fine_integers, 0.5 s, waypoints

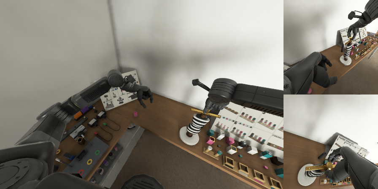R 496 -241 1085, 0 0 -100, 79 -62 0, 33, tips 14 23 124, 24 70 125, 6 71 125, -10 41 59, -22 40 54. L 434 84 1107, -28 -47 -84, -86 52 0, 23, tips 15 -21 125, 15 -73 126, 6 -43 74, -10 -40 66, -21 -39 60. Base. Head 15 42. Camera 73 22 1496, 72 20 -66, 26 -97 0
49617,-24084,108472,28213,13773,-16,3272,1425,2288,12406,2384,7002,12530,574,7117,12534,-996,4132,5940,-2195,4020,5410,43369,8362,110665,12847,-22766,3818,2256,1530,-2060,12483,1505,-7300,12562,640,-4331,7419,-997,-4027,6599,-2102,-3878,5964,0,0,0,2640,7243

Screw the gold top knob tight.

49652,-24162,108381,18290,25606,24,3294,1404,2260,12406,2385,7084,12530,574,7077,12529,-990,4074,6567,-2075,3888,5893,43420,8296,110639,12850,-22768,3805,2261,1545,-2012,12482,1501,-7238,12557,640,-4344,7449,-1001,-4020,6562,-2073,-3870,5970,-6,-3,-1,2662,7244
